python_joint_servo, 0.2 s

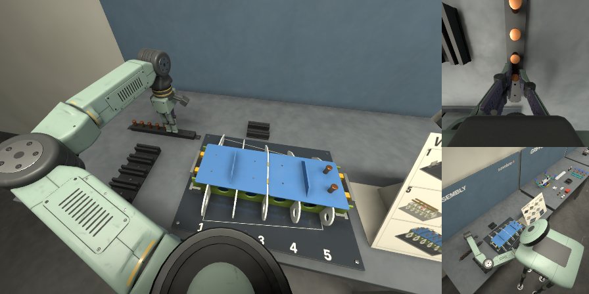R joints -66 100 85 90 80 95 77, 739 191 33, 0 0 -100, 98 -20 0, 13. Torso joints 604. Base. Head 0 49. Camera 234 0 481, 66 0 -75, 0 -100 0
arm.servo_j([-1.159, 1.749, 1.477, 1.575, 1.388, 1.663, 1.337])
arm.gripper.move(0.013)
torso.move(0.604)
base.move(0.000, 0.000, 0.000)
head.move(-0.002, 0.849)

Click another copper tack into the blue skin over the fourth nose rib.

arm.servo_j([-1.156, 1.767, 1.460, 1.563, 1.372, 1.680, 1.341])
arm.gripper.move(0.000)
